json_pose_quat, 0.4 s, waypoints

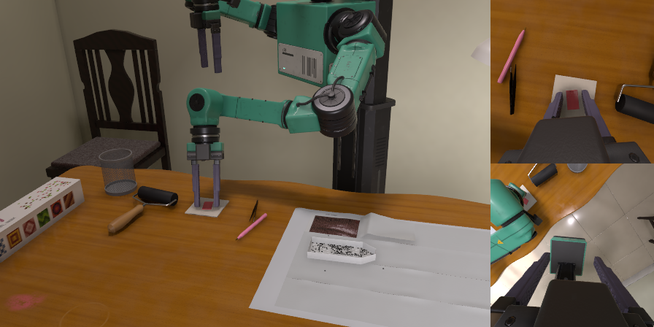R 386 -21 284, 0 0 -100, 0 -100 0, 80. L 511 201 17, 18 30 -94, 86 -51 0, 34. Camera 837 1106 513, -40 -83 -39, -89 45 -5
{"right": {"position": [0.386, -0.021, 0.284], "rotation": [0.001, 1.000, 0.000, -0.001], "gripper": 0.080}, "left": {"position": [0.511, 0.201, 0.017], "rotation": [0.087, -0.857, -0.485, -0.152], "gripper": 0.034}}

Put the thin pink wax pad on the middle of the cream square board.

{"right": {"position": [0.386, -0.020, 0.284]}, "left": {"position": [0.507, 0.204, 0.034], "gripper": 0.026}}
